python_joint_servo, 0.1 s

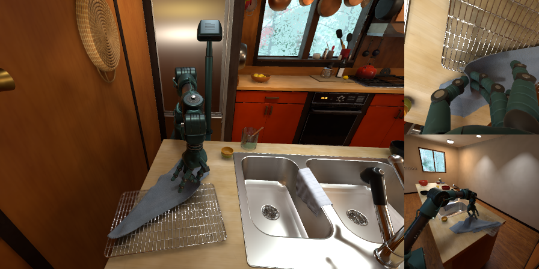R joints -14 37 71 3 71 70, 666 149 1008, 3 -1 -100, 51 -86 2, 2, tips 0 -15 145, 35 80 145, 12 5 147, -12 5 146, -35 84 143. Camera 1212 213 1552, -85 -5 -52, -7 100 0
arm.servo_j([-0.240, 0.642, 1.238, 0.054, 1.239, 1.222])
arm.gripper.move(0.002)
arm.move_thumb(0.000, -0.015, 0.145)
arm.move_index(0.035, 0.080, 0.145)
arm.move_middle(0.012, 0.005, 0.147)
arm.move_ring(-0.012, 0.005, 0.146)
arm.move_little(-0.035, 0.084, 0.143)

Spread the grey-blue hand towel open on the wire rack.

arm.servo_j([-0.212, 0.598, 1.219, 0.025, 1.253, 1.205])
arm.gripper.move(0.000)
arm.move_thumb(0.000, 0.000, 0.138)
arm.move_index(0.035, 0.079, 0.145)
arm.move_middle(0.012, -0.008, 0.141)
arm.move_ring(-0.012, -0.006, 0.141)
arm.move_little(-0.035, 0.089, 0.140)
